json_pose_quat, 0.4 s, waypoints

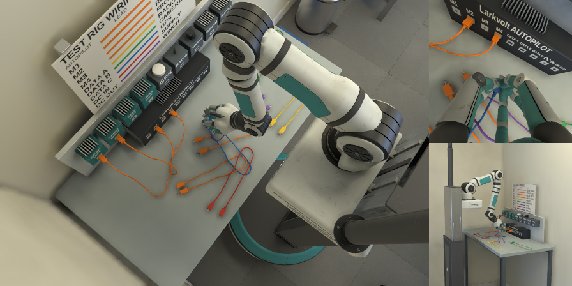R 469 60 933, 68 9 -73, -26 -89 -36, 7, tips 0 -9 142, 8 -3 142, 5 8 142, -4 14 144, -12 -11 144. Base. Camera 192 420 2126, 16 -24 -96, -79 -61 2
{"arm": {"position": [0.469, 0.060, 0.933], "rotation": [0.125, -0.909, 0.192, -0.348], "gripper": 0.007, "thumb": [0.000, -0.009, 0.142], "index": [0.008, -0.003, 0.142], "middle": [0.005, 0.008, 0.142], "ring": [-0.004, 0.014, 0.144], "little": [-0.012, -0.011, 0.144]}, "base": [0.000, 0.000, 0.000]}

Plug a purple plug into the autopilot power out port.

{"arm": {"position": [0.439, 0.111, 0.986], "rotation": [0.288, -0.909, 0.042, -0.298], "gripper": 0.000, "thumb": [0.000, 0.002, 0.135], "index": [-0.007, 0.002, 0.130], "middle": [-0.004, -0.006, 0.130], "ring": [0.005, -0.007, 0.129], "little": [0.008, 0.003, 0.128]}, "base": [0.000, -0.001, 0.000]}
